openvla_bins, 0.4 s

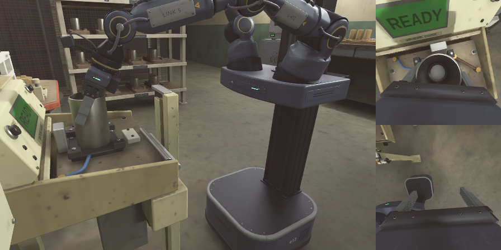R -148 -512 1031, 0 92 39, -47 -34 81, 110. L -254 -30 572, -46 85 26, -18 -38 91, 83. Camera 1074, 1 -92 -38

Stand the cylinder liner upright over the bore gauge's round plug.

128 128 128 128 128 128 255 128 129 129 128 128 128 247
